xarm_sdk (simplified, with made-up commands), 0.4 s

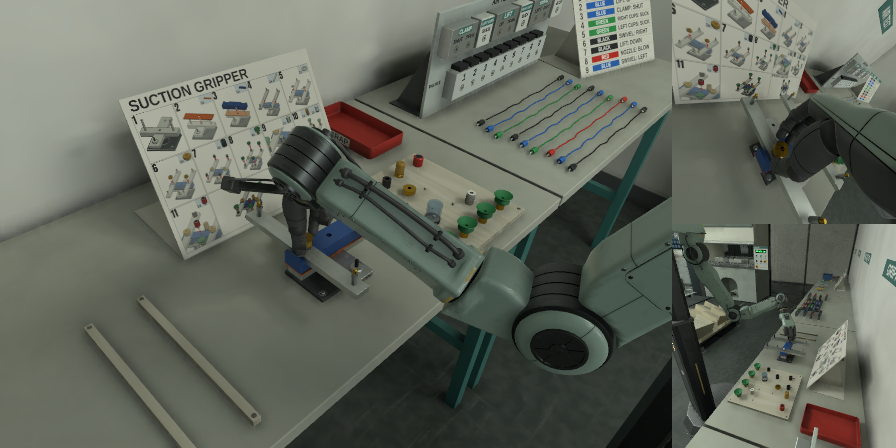R 387 -486 109, -1 -4 -100, -49 -87 4, 32, tips 19 30 148, 31 82 150, 8 82 150, -13 48 76. Base. Camera 611 142 669, -32 -71 -62, -93 36 6
arm.set_servo_cartesian([387.5, -485.8, 109.0, 177.8, -0.8, -29.6])
arm.set_gripper_position(240)
arm.move_thumb(19.3, 30.4, 148.4)
arm.move_index(31.0, 82.2, 149.8)
arm.move_middle(8.3, 81.8, 149.9)
arm.move_ring(-13.1, 48.2, 76.2)
base.move(0.0, 0.0, 0.0)

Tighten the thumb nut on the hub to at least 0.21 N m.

arm.set_servo_cartesian([386.2, -485.9, 109.4, 177.3, -1.1, 5.7])
arm.set_gripper_position(241)
arm.move_thumb(19.4, 30.8, 148.5)
arm.move_index(31.0, 82.3, 149.8)
arm.move_middle(8.3, 81.2, 149.9)
arm.move_ring(-13.3, 48.5, 79.0)
